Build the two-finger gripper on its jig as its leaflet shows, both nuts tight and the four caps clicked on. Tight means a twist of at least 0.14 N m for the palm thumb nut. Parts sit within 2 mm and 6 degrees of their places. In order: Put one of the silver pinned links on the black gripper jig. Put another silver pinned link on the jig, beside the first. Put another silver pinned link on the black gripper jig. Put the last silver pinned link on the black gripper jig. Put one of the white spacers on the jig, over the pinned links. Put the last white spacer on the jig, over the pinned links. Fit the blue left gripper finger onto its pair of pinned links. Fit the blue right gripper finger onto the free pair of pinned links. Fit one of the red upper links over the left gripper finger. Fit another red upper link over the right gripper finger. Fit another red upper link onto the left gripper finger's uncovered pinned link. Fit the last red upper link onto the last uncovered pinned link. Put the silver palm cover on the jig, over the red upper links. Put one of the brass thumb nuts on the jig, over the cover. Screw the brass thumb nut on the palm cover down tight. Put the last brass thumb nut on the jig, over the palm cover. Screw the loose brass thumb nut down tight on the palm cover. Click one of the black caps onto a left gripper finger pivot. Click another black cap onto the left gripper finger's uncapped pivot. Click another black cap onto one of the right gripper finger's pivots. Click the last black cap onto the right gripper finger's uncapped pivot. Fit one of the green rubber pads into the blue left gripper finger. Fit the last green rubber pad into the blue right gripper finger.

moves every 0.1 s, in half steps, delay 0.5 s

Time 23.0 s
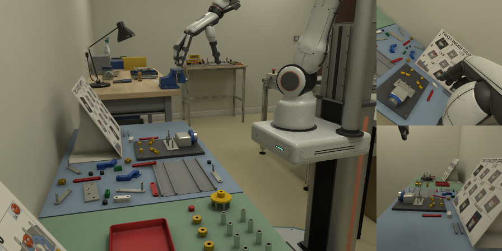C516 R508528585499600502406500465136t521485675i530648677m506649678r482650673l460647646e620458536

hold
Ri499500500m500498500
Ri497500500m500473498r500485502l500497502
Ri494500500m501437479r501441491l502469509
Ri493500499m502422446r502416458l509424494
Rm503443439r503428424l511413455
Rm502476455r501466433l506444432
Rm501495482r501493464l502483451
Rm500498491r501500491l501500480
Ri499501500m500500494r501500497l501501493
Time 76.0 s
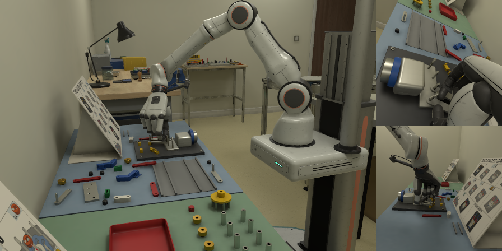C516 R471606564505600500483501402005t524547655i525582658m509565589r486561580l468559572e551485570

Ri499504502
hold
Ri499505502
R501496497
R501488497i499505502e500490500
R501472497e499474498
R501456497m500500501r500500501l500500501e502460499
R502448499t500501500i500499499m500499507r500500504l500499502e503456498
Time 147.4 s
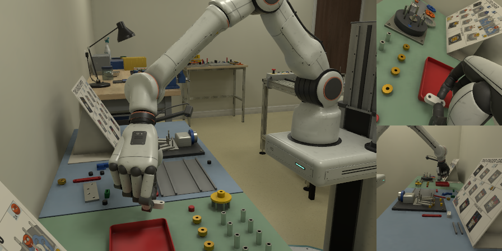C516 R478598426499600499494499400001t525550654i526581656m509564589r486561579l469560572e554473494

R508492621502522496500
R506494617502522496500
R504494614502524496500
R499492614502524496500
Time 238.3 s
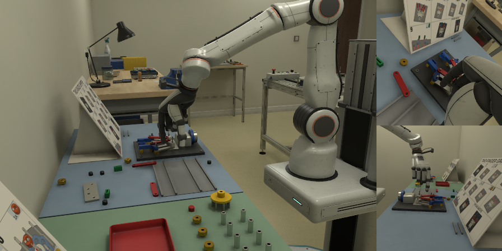C516 R486591519505599488439513578079t523499677i521636678m508562606r486557594l470556584e602484513

R506496420496446490500
R506498416496448490500
R506498416498448489500
R506498413498448489500
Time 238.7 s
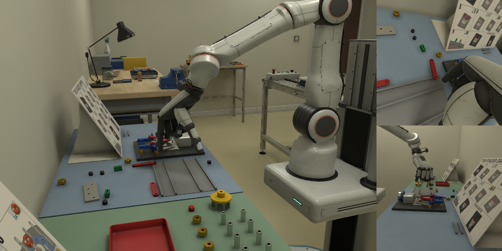C516 R492591501516598489415519548099t522484675i521648676m508562606r486557594l470556584e608484514

R510500415499450491500
R513502420500454493500
R511506436498464494500
R510510453497474495500
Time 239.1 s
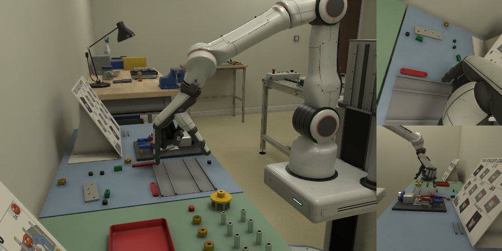C516 R494591483526596498404526511099t521484675i522648676m508562606r486557594l470556584e604484513

R506512475498486497500
R504510491
R502506499
hold
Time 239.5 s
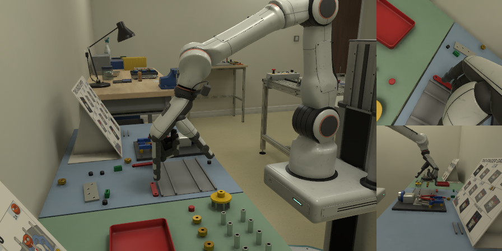C516 R496592465531594512409533476099t521484675i522648676m508562606r486557594l470556584e596484510

hold
hold
R501512502
R503524501
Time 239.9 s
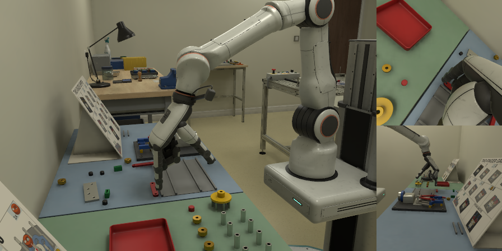C516 R497594460532594514412535468099t521484675i522648676m508562606r486557594l470556584e593485508

R500526500
R497518502
R492508510
R487502517
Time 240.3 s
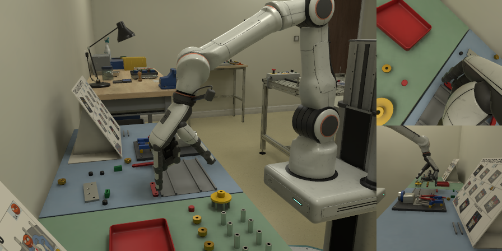C516 R497594460531594514412534468099t521484675i522648676m508562606r486557594l470556584e593485508

R481498519
R479498518
R474498519
R471500521
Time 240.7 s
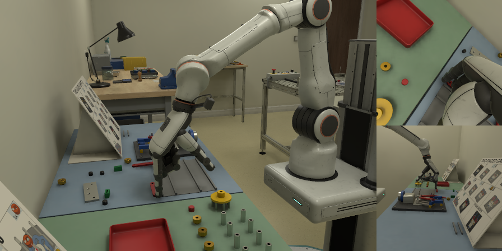C516 R496600461532594514412535468099t521484675i522648676m508562606r486557594l470556584e590485507

R469500522
R471498521
R471496521
R473498522
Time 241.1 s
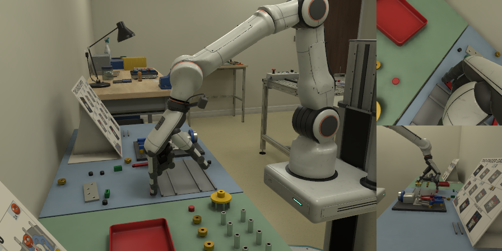C516 R491600465532594514412534468099t521484675i522648676m508562606r486557594l470556584e587486507

R473498524
R476498525
R485490517
R497480507
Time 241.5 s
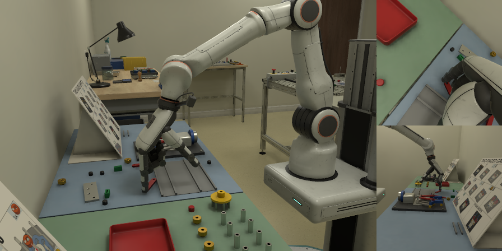C516 R485600468532594513412535468099t521484675i522648676m508562606r486557594l470556584e584487506

R501472502
R499470503
R499482503
R501494502
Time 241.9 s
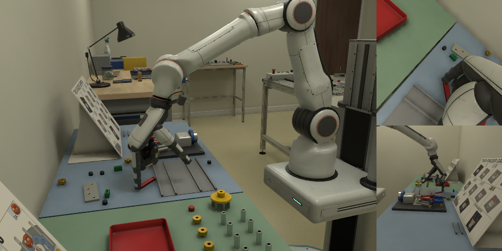C516 R479599473532594513412535468099t521484675i522648676m508562606r486557594l470556584e580488506

hold
hold
R497500502498510504500t500510502i500495502
R492502505495522508500t500516502i500490502
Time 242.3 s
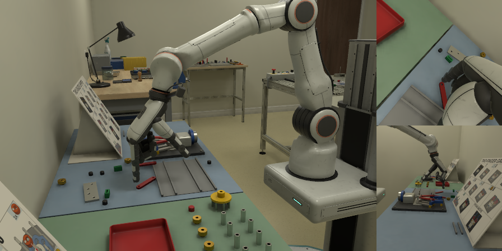C516 R479594474531594513412534468099t521484675i522648676m508562606r486557594l470556584e581487507

R485506510491538513500t500515501i500488502
R479508511490552518500t500510500i500491500
R480506510492554521500t500509499i500497498
R482504509496548519500t500511499
R484506508497546518500t500511500i500496499
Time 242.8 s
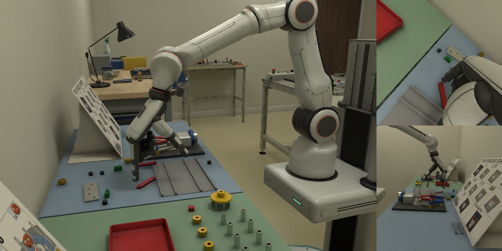C516 R478594474531594512410533470097t522486676i522647677m508562606r486557594l470556584e582487507

R484508508500544519500t500512500i500490499
R484508505502544518500t500511498i500489500
R486510504502542518500t500510493i500489500
R488514503504538517500t500509486i499488496
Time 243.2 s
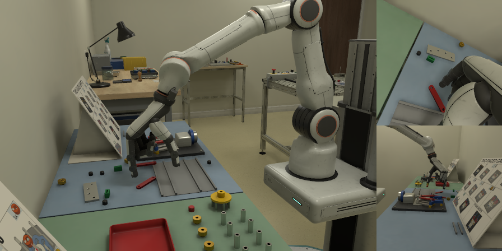C516 R473596475521598496402521502072t522503677i522631680m508562606r486557594l470556584e586486508

R489518502503530512500t500507485i499488490
R494516502503516508500t500503492i501488483
R498512501t501506491i502489483
Rt502510494i502490489
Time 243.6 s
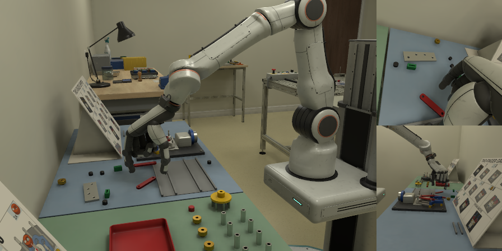C516 R469598477506599490407509535052t522518676i522622678m508562606r486557594l470556584e587486507

R501500502t502512494i502490495
Ri501491499
Ri501494499
Ri500495500
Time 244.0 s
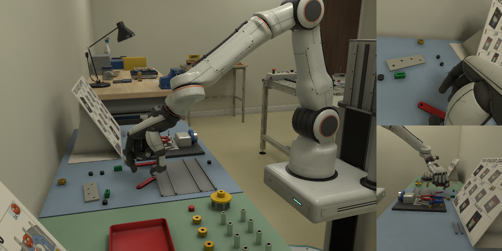C516 R466601478495599491416500555034t522529661i521606668m508562606r486557594l470556584e584487505

Rt500501501i500497500
Rt500501500
Rt500499500
R500500500t500501499i500496499m500500499r500501499
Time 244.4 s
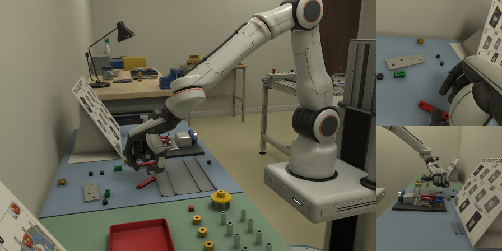C516 R466602478494599492416500555016t524540654i524594657m508562606r486557594l470556584e584487504

R502512499t500499500i500499499m500501500r500501500
R502524499500502500500t500503499i500497498m500501499r500500499l500500499
R503534501t500502501i500501500m500501501r500500501l500500501
R503538501m500500501
R503528501t500501501l500500501
R503518501
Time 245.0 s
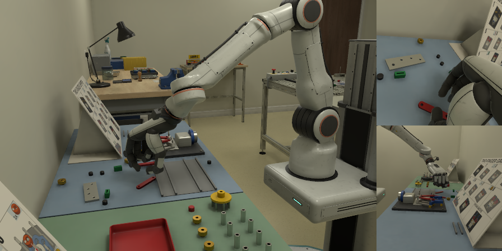C516 R466602478494599492416500555012t524542654i525590657m508561605r486557594l470556584e584487504

hold
R501500502
Ri500499500
hold
